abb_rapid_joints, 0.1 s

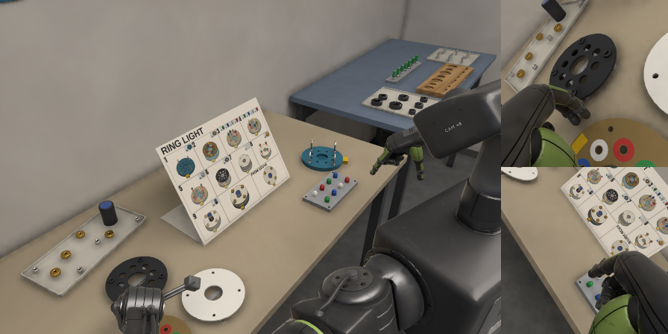R joints 91 86 -68 137 102 -68 9, 327 -230 1040, 0 2 -100, 71 71 1, 72, tips 15 -12 123, 15 105 124, 7 44 75, -10 40 66, -21 39 60. L joints 68 100 -87 117 65 -37 31, 385 455 873, 2 0 -100, -100 -1 -2, 62, tips 15 -9 124, 24 -86 126, 6 -86 125, -10 -40 66, -22 -39 59. Torso joints 387. Base. Camera -170 519 1614, 71 -43 -55, -53 -84 -2
T_ROB_R: MoveAbsJ [90.6,85.6,-68.2,137.2,101.7,-67.7,9.4], vmax, fine, tool0;
T_ROB_R: g_MoveTo 71.5;
T_ROB_R: Set_thumb [15.3,-11.9,123.0];
T_ROB_R: Set_index [14.9,105.4,123.6];
T_ROB_R: Set_middle [6.6,43.8,74.9];
T_ROB_R: Set_ring [-10.3,39.9,66.5];
T_ROB_R: Set_little [-21.3,38.7,59.5];
T_ROB_L: MoveAbsJ [68.4,100.3,-87.2,117.4,65.4,-36.9,30.7], vmax, fine, tool0;
T_ROB_L: g_MoveTo 61.7;
T_ROB_L: Set_thumb [14.9,-9.4,124.4];
T_ROB_L: Set_index [23.6,-85.9,125.5];
T_ROB_L: Set_middle [6.2,-86.3,125.0];
T_ROB_L: Set_ring [-9.9,-40.0,66.2];
T_ROB_L: Set_little [-21.6,-38.8,59.3];
Set_torso [386.6];
Set_base [0.0,0.0,0.0];

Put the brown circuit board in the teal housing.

T_ROB_R: g_MoveTo 71.7;
T_ROB_R: Set_thumb [15.8,-12.1,122.9];
T_ROB_R: Set_index [14.7,105.7,124.2];
T_ROB_R: Set_middle [6.6,43.7,74.8];
T_ROB_R: Set_ring [-10.4,39.9,66.5];
T_ROB_R: Set_little [-20.9,38.7,59.3];
T_ROB_L: MoveAbsJ [67.9,99.9,-88.1,117.2,63.4,-35.6,32.2], vmax, fine, tool0;
T_ROB_L: g_MoveTo 64.0;
T_ROB_L: Set_thumb [14.9,-7.5,124.3];
T_ROB_L: Set_index [23.5,-86.4,125.5];
T_ROB_L: Set_middle [6.2,-86.8,125.1];
T_ROB_L: Set_ring [-9.9,-40.1,66.7];
T_ROB_L: Set_little [-21.4,-38.8,59.2];
Set_base [0.1,0.0,0.0];
